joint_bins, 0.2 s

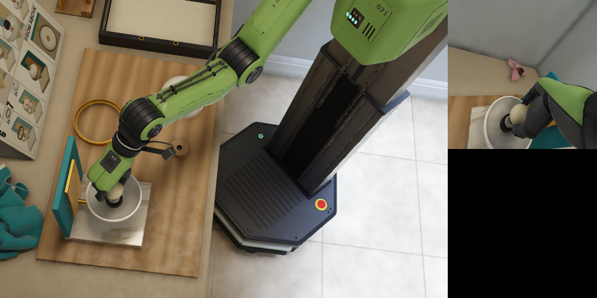R joints 33 -4 72 -69 -6, 664 -112 191, 0 0 -100, 99 11 0, 25, tips 15 18 124, 15 71 125, 7 45 63, -10 43 56. Torso joints 883. Base. Camera 864 253 1357, -37 -23 -90, -76 63 15

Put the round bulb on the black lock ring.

128 128 127 129 128 27 128 128 128 128 128 128 128 128 128 128 128 128 128 128 128 128
